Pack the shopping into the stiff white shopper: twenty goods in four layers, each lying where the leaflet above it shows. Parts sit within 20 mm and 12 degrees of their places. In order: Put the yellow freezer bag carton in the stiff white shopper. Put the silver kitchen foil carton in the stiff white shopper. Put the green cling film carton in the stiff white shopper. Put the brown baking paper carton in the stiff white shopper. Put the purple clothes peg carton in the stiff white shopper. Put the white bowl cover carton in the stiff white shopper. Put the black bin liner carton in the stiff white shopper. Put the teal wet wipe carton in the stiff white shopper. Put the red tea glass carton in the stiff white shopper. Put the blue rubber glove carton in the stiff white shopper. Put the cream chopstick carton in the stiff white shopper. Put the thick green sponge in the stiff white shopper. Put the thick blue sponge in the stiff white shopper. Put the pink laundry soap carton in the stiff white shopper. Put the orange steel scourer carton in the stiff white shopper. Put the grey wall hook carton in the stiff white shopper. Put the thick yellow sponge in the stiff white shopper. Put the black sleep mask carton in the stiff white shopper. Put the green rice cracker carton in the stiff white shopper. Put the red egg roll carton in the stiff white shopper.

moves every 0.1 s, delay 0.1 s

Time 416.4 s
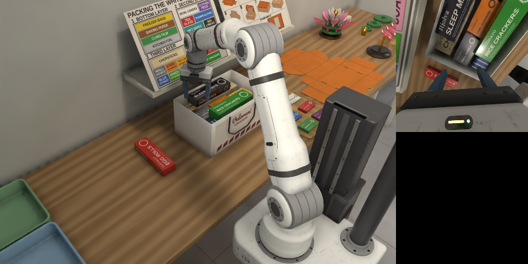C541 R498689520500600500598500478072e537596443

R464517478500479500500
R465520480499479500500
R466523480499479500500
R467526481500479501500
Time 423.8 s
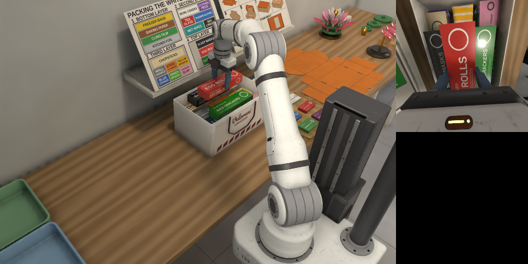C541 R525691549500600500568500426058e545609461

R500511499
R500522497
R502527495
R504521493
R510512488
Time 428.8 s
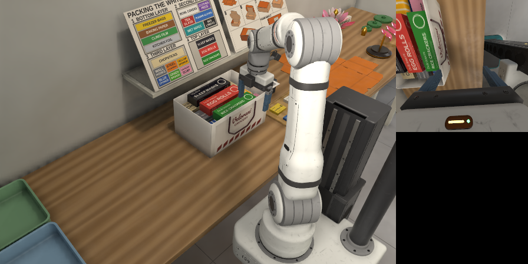C541 R550678499500600500568500426100e560580415

hold
hold
hold
hold
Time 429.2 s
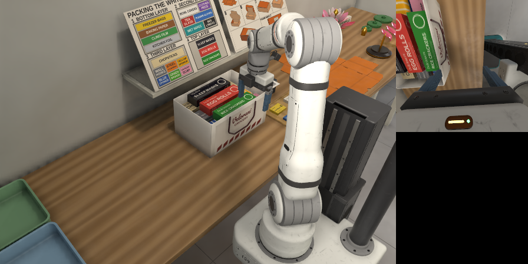C541 R550678499500600500568500426100e560580415

done
